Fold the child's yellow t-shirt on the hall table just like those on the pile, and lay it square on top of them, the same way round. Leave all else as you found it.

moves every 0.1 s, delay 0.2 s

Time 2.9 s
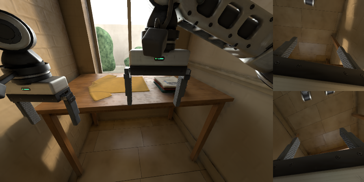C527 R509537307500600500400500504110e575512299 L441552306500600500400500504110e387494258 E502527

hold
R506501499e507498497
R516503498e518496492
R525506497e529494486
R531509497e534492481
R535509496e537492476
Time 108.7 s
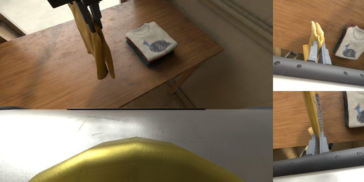C569 R474544311486597521581499559007e550507313 L454543339500600500581500559008e397509298 E500569

R514484518501490499500 L504485510501490499500e509484500
R514487518501490499500 L505487509501490499500
R513489517501490499500 L505489509501490499500
R512491516501490499500 L505491508502490499500
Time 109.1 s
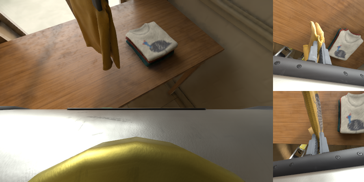C569 R479536319484597520572497570007e556505313 L456536343502600501572498570008e401503298 E500569

R512493517501490499500 L505493507502490499500
R513494517501490498500e512496498 L505494507502490499500
R513494517501490498500e513491496 L505495507501490499500
R512495516502490499500e513493496 L505496507501490499500
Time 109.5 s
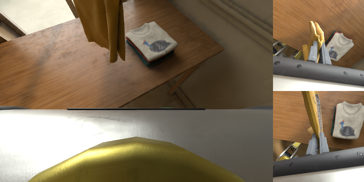C569 R485533326483597519560495580007e561506313 L458532346503600504561495579008e404500300 E500569

R511496515502490500500e510500498 L505496506502490499500
R511497515502491499500 L505496506502490499500
R510497514502491499500 L506497505501490499500
R509498513501491499500 L506498505501491500500
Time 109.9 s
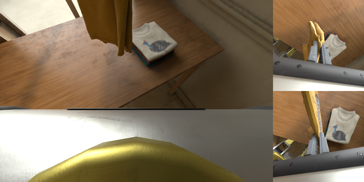C569 R490531333481597518548493587007e566504311 L460531349504600507548492587008e406499300 E500569

R509499512501492499500 L505499504502492500500
R508500511501494499500 L504499503502493499500
R504500506501496500500
R502500502 L501500501500499500500
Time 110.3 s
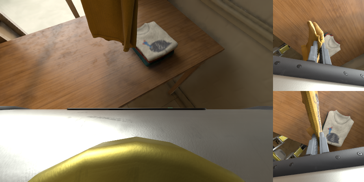C569 R494530338481596518537490593007e568505311 L463530351503600509536490593008e409498301 E500569

hold
hold
hold
hold
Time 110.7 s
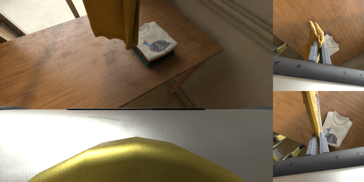C569 R494530339480596518535490593007e569506311 L463530351504599509535490593008e409498302 E500569

hold
hold
hold
hold
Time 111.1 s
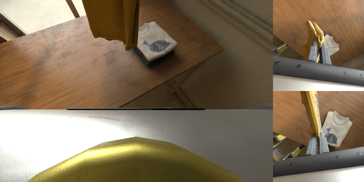C569 R494530339480596518535490593007e569506311 L463530351504599509535490593008e409498302 E500569

hold
hold
hold
hold
